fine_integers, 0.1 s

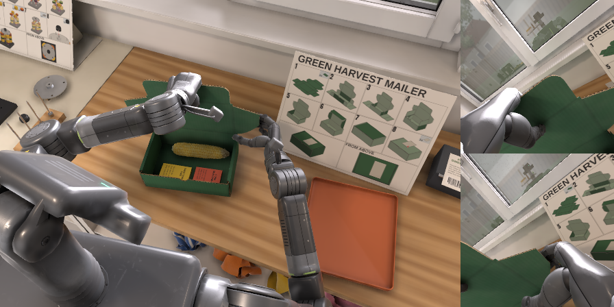R 550 -119 921, 39 88 -27, 91 -41 -1, 66, tips 15 6 125, 21 87 125, 4 88 125, -13 88 122, -28 90 109. L 557 13 998, 38 2 -93, -93 -4 -38, 0, tips 16 -37 123, 21 -49 125, 5 -50 124, -13 -50 122, -28 -75 110. Base. Camera -73 -234 1728, 55 14 -83, 21 -98 -3
54995,-11945,92068,-17549,-11292,-13216,6597,1486,648,12458,2103,8732,12545,405,8758,12541,-1279,8820,12164,-2792,9015,10892,55731,1274,99764,-20506,19621,-3854,0,1552,-3735,12350,2104,-4874,12507,482,-4985,12428,-1302,-4967,12169,-2770,-7485,10957,0,0,0

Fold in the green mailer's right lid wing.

53491,-11663,91893,-18407,-10615,-13855,6633,1527,566,12396,2101,8748,12545,365,8807,12585,-1203,8802,12163,-2780,8964,10872,55748,1344,99154,-20580,19574,-3804,0,2052,-7236,10450,1804,-2275,11007,493,-4369,12111,-1089,-4044,11639,-2730,-7454,10956,5,10,4
